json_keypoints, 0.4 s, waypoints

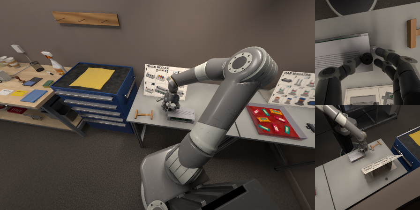R 482 -151 85, 0 0 -100, 65 76 0, 34, tips 0 -30 176, 30 27 178, 0 27 178, -30 124 157. Base. Camera 12 131 788, 59 -21 -78, -34 -94 0
{"arm": {"points": [482.2, -151.6, 204.6, 464.7, -171.8, 84.5, 499.7, -130.7, 84.6], "thumb": [0.0, -30.2, 175.5], "index": [30.3, 27.2, 178.0], "middle": [0.0, 27.1, 177.8], "ring": [-30.3, 124.4, 156.8]}, "base": [0.0, 0.0, 0.000]}

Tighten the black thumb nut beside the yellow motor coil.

{"arm": {"points": [482.8, -144.0, 204.5, 486.7, -170.2, 84.5, 478.6, -117.0, 84.6], "thumb": [0.0, -29.8, 175.3], "index": [30.3, 27.5, 178.1], "middle": [0.0, 27.3, 177.8], "ring": [-30.3, 123.8, 157.4]}, "base": [-0.1, 0.0, 0.000]}
